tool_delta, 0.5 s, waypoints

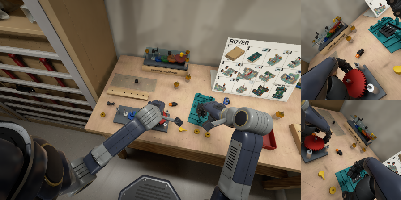R 231 550 277, 0 100 0, -22 0 98, 38, tips 15 21 124, 24 73 125, 6 74 125, -10 40 66, -21 39 59. L 41 619 331, 2 100 3, -27 3 -96, 72, tips 15 -5 125, 23 -91 126, 6 -92 125, -11 -43 56, -21 -42 51. Base. Head 12 55. Camera 685, 0 82 57, 100 0 0

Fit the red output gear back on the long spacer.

R500500500500500500501t500500500i500500500m500500500r500500500l500500499 L500500503500500499485t501478499i499511501m500511499r500500500l500500500 E500500
